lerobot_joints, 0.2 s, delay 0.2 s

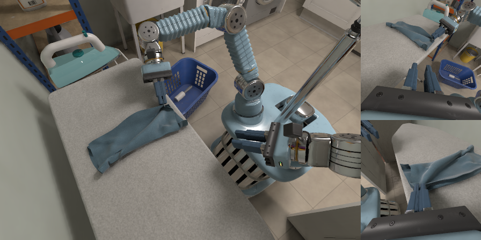R joints 20 9 12 81 38 78 87, 529 -209 907, 29 82 -50, 96 -28 10, 3. L joints -44 -10 -18 104 19 45 133, 439 52 963, 47 -74 -48, -85 -53 0, 20. Torso joints 255. Camera 679 154 1424, -26 -44 -86, -84 54 -2
{"right_j1.pos": 19.7, "right_j2.pos": 9.5, "right_j3.pos": 12.5, "right_j4.pos": 80.6, "right_j5.pos": 38.1, "right_j6.pos": 77.9, "right_j7.pos": 87.4, "right_grip.pos": 3, "left_j1.pos": -44.3, "left_j2.pos": -10.5, "left_j3.pos": -18.0, "left_j4.pos": 103.9, "left_j5.pos": 19.0, "left_j6.pos": 45.1, "left_j7.pos": 132.9, "left_grip.pos": 21, "t1.pos": 254.7}

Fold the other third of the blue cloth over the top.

{"right_j1.pos": 19.9, "right_j2.pos": 8.6, "right_j3.pos": 12.4, "right_j4.pos": 81.9, "right_j5.pos": 38.4, "right_j6.pos": 77.8, "right_j7.pos": 87.0, "right_grip.pos": 21, "left_j1.pos": -44.3, "left_j2.pos": -10.5, "left_j3.pos": -18.0, "left_j4.pos": 103.9, "left_j5.pos": 19.0, "left_j6.pos": 45.1, "left_j7.pos": 132.9, "left_grip.pos": 21, "t1.pos": 254.7}
